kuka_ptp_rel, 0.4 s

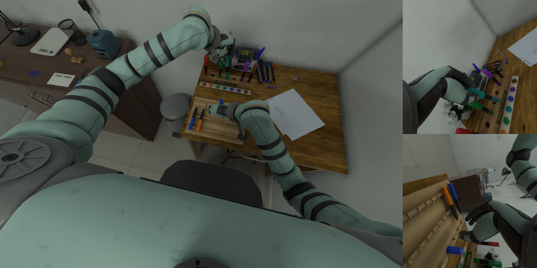R joints 23 12 -35 118 52 -81 -23, 412 33 87, 50 11 -86, 1 99 13, 24, tips 12 21 104, 18 58 105, 4 57 105. L joints 62 36 -43 96 65 -72 45, 588 32 191, 16 -13 -98, -79 58 -21, 10, tips 13 -28 105, 20 -51 105, 5 -51 106. Torso joints 230. Base. Camera 126 15 577, 33 11 -94, 22 -97 -3

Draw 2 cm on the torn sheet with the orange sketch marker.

R: PTP_REL {A1 12.82, A2 -0.33, A3 -6.28, A4 -15.01, A5 19.49, A6 -0.89, A7 14.85}
L: PTP_REL {A1 -6.31, A2 1.26, A3 2.52, A4 1.11, A5 -7.52, A6 11.88, A7 -5.73}
L: GRIP(0.0)
